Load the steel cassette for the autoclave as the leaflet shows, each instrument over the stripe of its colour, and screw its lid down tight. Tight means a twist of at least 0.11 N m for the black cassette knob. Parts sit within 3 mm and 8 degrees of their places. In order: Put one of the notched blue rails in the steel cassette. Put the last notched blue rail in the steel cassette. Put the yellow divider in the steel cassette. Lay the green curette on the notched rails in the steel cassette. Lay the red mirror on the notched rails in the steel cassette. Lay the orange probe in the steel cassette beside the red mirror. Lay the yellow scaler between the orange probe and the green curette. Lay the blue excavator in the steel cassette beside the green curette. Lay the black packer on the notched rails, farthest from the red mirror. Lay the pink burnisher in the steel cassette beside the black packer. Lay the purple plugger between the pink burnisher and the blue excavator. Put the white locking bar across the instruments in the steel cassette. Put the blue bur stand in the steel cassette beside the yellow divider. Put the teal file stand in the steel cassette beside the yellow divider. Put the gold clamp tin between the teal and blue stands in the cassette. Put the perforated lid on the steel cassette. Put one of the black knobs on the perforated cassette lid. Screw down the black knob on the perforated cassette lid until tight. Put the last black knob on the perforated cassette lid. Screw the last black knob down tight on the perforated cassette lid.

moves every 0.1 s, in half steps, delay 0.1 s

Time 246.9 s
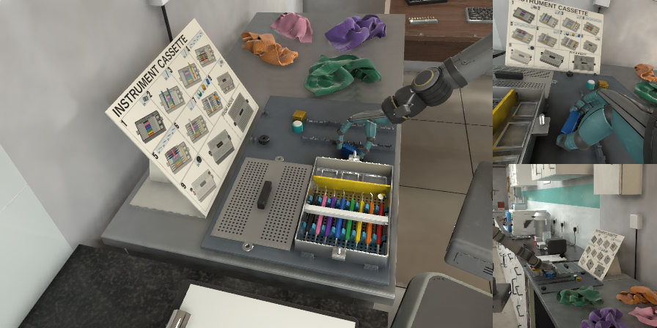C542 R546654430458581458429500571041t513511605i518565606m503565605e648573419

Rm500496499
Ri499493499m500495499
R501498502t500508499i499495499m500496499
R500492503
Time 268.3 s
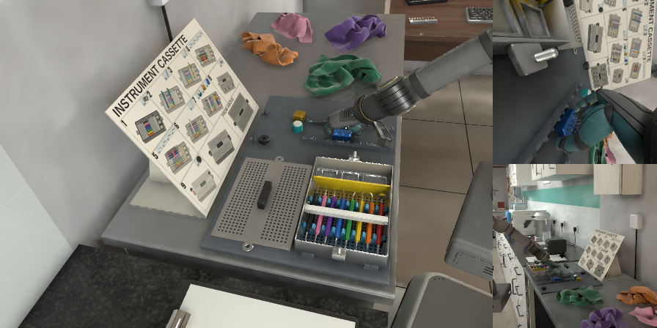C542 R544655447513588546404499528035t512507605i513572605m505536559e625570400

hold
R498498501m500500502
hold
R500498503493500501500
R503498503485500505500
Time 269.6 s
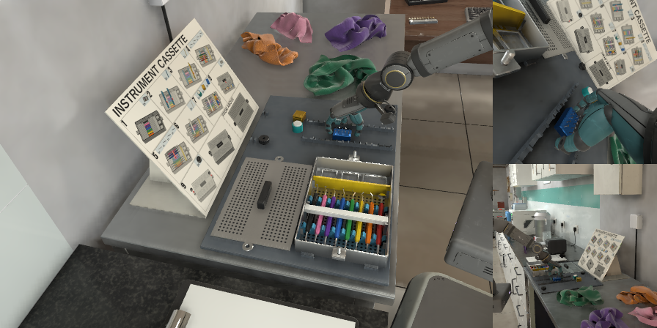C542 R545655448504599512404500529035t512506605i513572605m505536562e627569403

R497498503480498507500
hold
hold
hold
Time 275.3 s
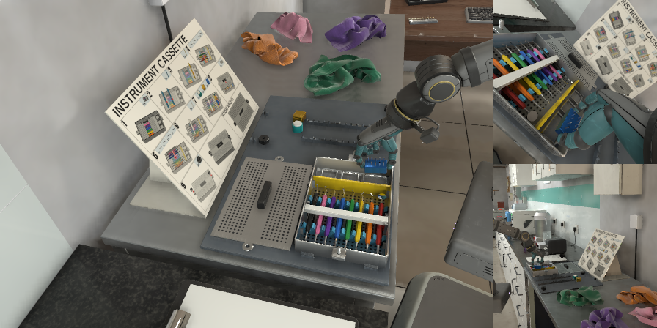C542 R553645405512599494405513529026t513512605i513564605m505537553e646569392

hold
hold
R500502503
R500504503
R500508503
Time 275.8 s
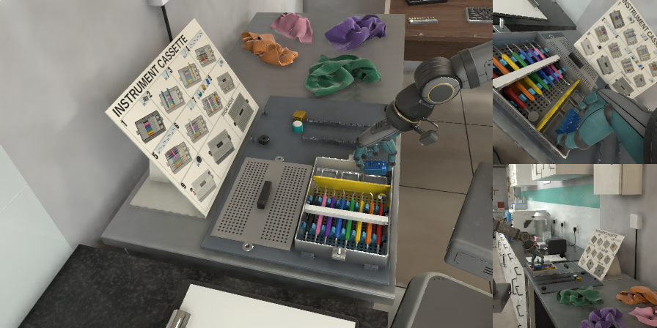C542 R553646405512599494405513529026t513512605i513564605m505537553e645569392

R498510501499500498500
R498510501
R498510501500500497500
R500508503
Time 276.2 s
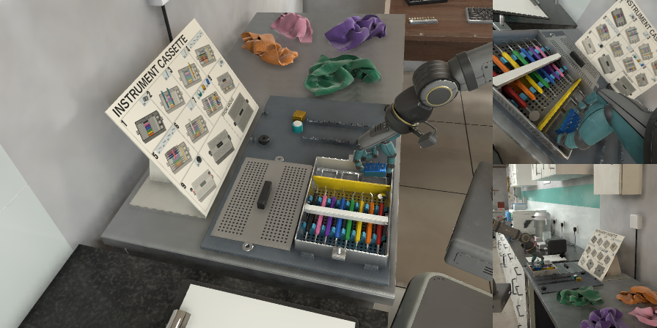C542 R553647405513599494405514529026t513512605i513564605m505537553e645569392

R500508503
R500508503
R501510502
R501508502
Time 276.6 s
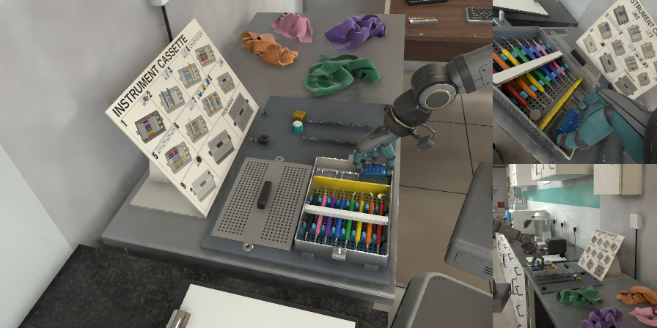C542 R553649405514599494405515529026t513512605i513564605m505537553e643569392

R500508503
R500508503
R498508501
R500508503
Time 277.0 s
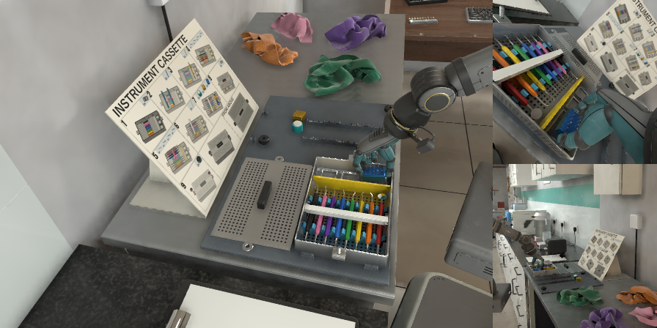C542 R553651405513599494405515529026t513512605i513564605m505537553e643569392

R500506503
R500506503
R501504502
R500504500
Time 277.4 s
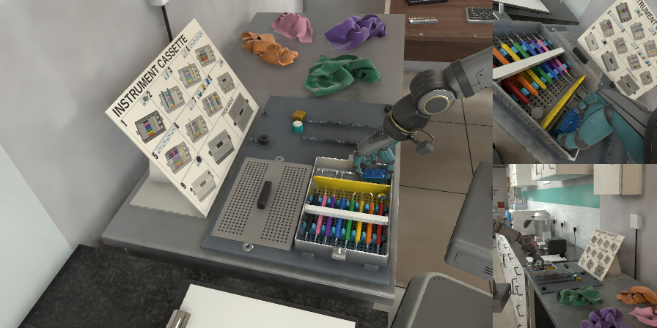C542 R553652405514599494405515529026t513512605i513564605m505537553e642569393

R500504500
R498504501
R500504503
R500504503
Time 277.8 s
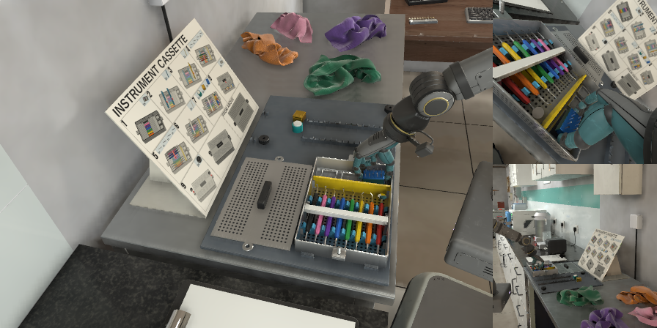C542 R553653405514599494405515529026t513512605i513564605m505537553e642569393

R500504503
R501504502
R501504502
R500506500
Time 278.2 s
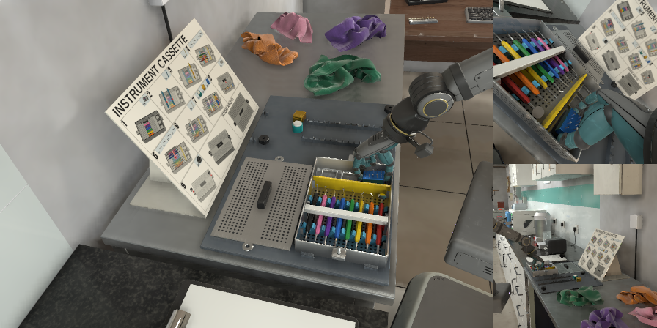C542 R553653405514599494405515529026t513512605i513564605m505537553e641569393

R501498502
R501498502
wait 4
R498500501499500498500
R498500501498498494500
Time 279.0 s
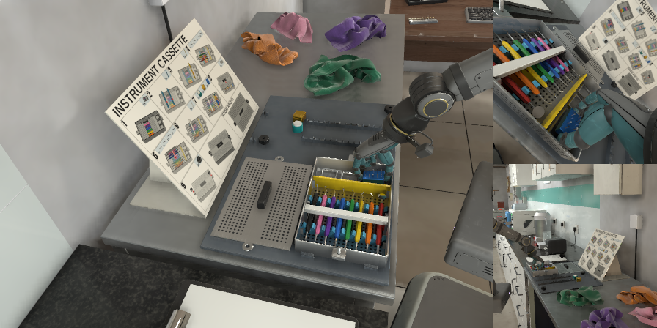C542 R553653405514599494405515529026t513513605i513564605m505537553e642569393

R498500501496498493500
hold
hold
R501502502
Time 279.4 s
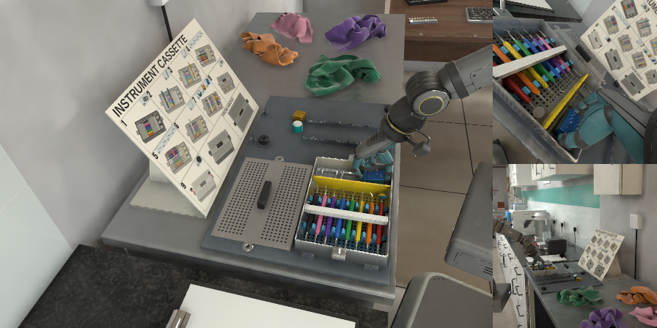C542 R553653405517598493406518528026t513513605i513564605m505537553e640569394

R501504502
hold
R500500503
hold
hold
R501500502
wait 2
Rt501507499i501493499
Rt500501500i500498500
Rt500499500i500501500
Rt500498500i500501500
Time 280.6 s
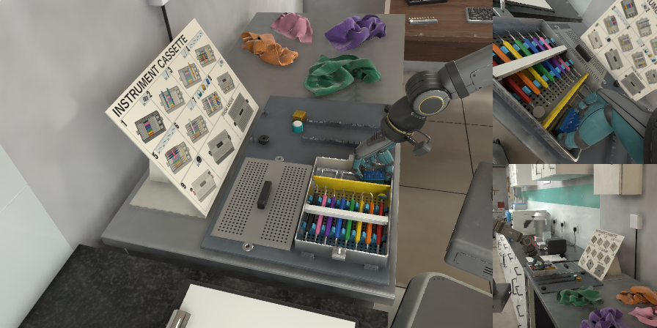C542 R553653405517598493406518528026t513513605i513565605m505537553e640569394

Rt500498500i500501500
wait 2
Rt500497500
R498498501
Rt500496500
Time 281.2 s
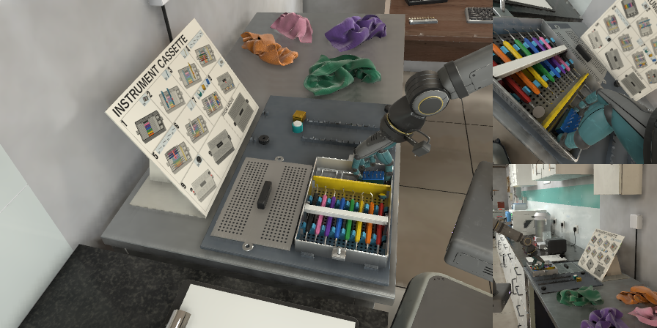C542 R553653405517598492406519528027t513512605i513567605m505537553e640569394

R497494503i500501500
R497490503t500496500
R497482503
R497474503
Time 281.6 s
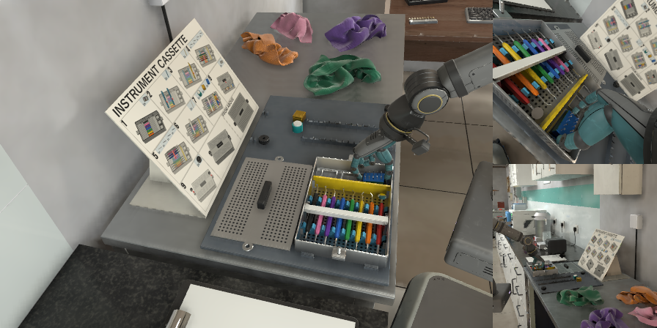C542 R552652405517598493406519528030t513510605i513567605m505537553e640569394

R497468503
R498468501t500499500
R498472501t500502500m500499504
R498482501t500503500m500499506
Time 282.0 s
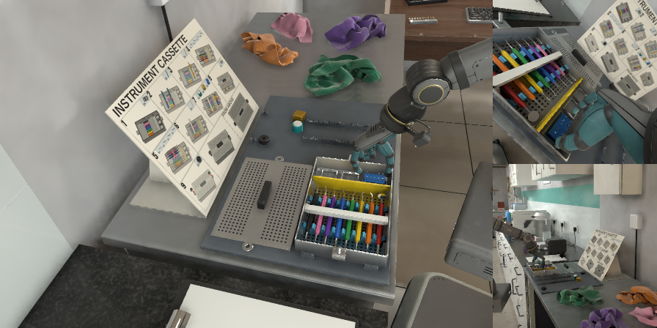C542 R552647405517598493406518528032t513508605i513567605m505537553e642569393

R500490503m500499506
Rm500500505
hold
Rm500500502
hold
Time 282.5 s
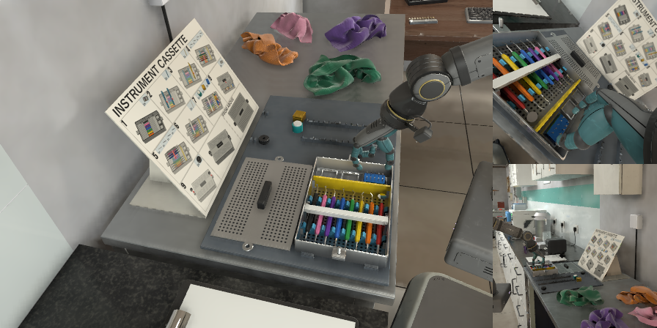C542 R552645406517598493406518528029t513510605i513567605m505536561e642569393

R498488504500496500500m500500501
R494472508501488502500i500499500
R482466528500478503500t500505500i500495500
R466472553501470504500
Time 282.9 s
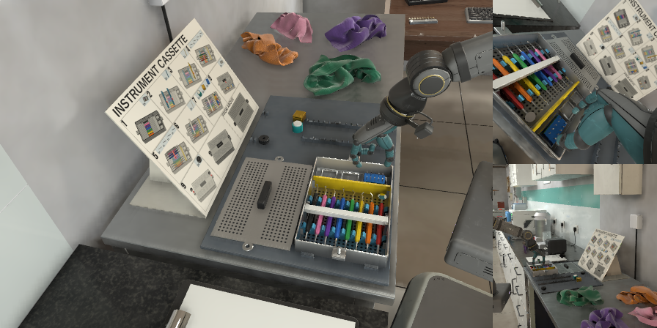C542 R551643406517598494405518524028t513511605i513567605m505536562e643569393

R453484571500468506500i500496500
R447494579500470506500i500497500
R445500584501474504500i500499500
R445502586501476504500t500502500i500498500
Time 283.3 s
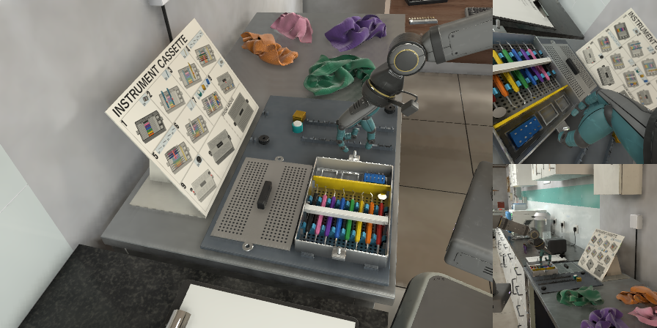C542 R544640417515599496401515506021t513515605i513562605m505536562e636568397

R446502588501478504500i500500501
R445502586500478506500i500501500
R445502584500478506500i500501500
R447500582500478506500
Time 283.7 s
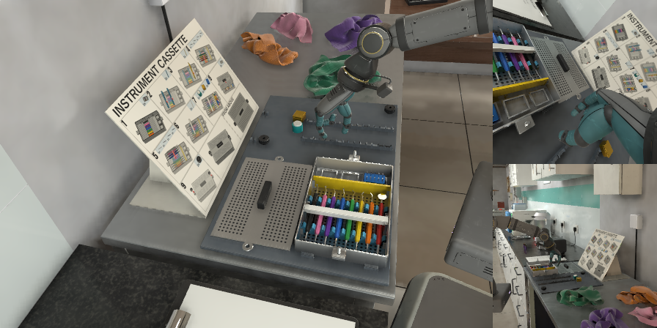C542 R534640432514599498401513493020t513517605i513562606m505536562e624570403

R448500584500478506500
R448498587500478506500i500499500
R446502588500474506500
R445504586500472506500
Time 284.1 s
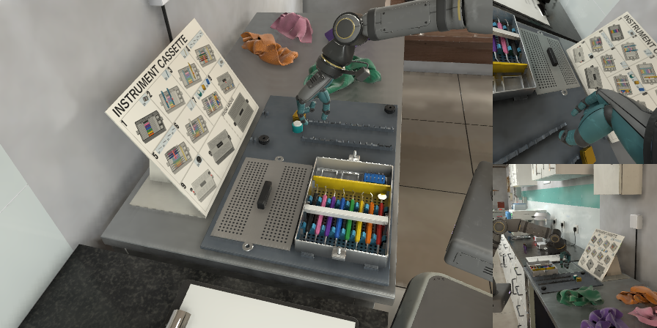C542 R525640446511599499403511480020t513517605i513562606m505536562e612575412

R454520573500472506500
R466540555500472506500
R480550532500478506500
R490550516
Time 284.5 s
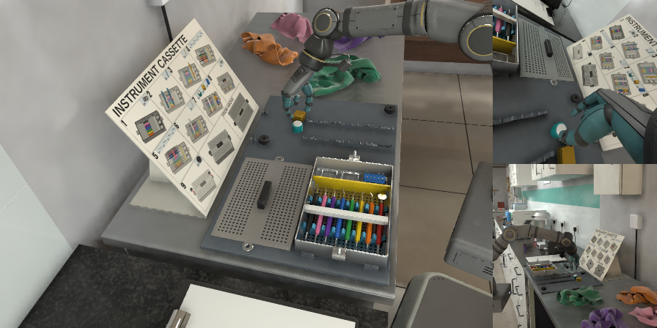C542 R517645458509600500407508464019t513517605i513561605m505536562e601585423

R497534505
R498518501
R500506500
hold
